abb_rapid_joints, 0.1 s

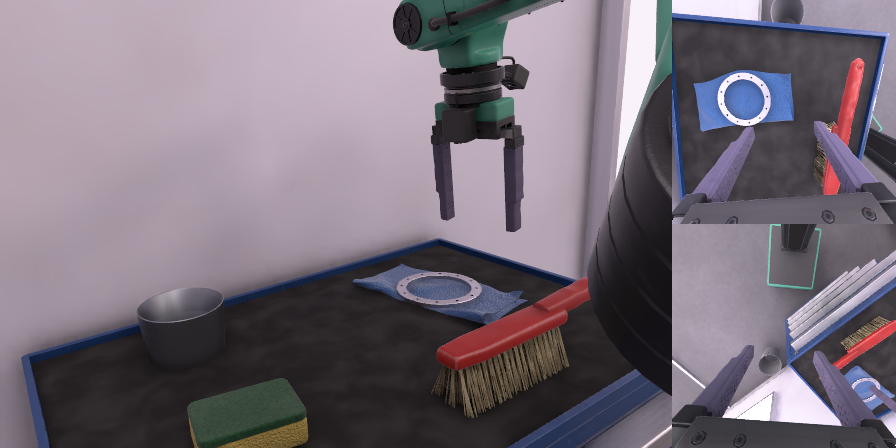R joints 139 26 -97 98 136 -99 74, 384 -36 1231, 0 0 -100, 0 100 0, 80. L joints 127 -21 125 80 58 79 -81, 552 260 1097, 8 -6 -99, -57 -82 1, 80. Torso joints 798. Camera -102 295 1273, 94 21 -27, 20 -98 -6
T_ROB_R: MoveAbsJ [139.1,25.6,-96.6,98.1,135.8,-98.7,73.5], vmax, fine, tool0;
T_ROB_R: g_MoveTo 80.0;
T_ROB_L: MoveAbsJ [127.1,-21.0,124.8,80.0,58.3,79.1,-80.8], vmax, fine, tool0;
T_ROB_L: g_MoveTo 80.0;
Set_torso [798.3];

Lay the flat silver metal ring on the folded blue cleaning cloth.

Stop;
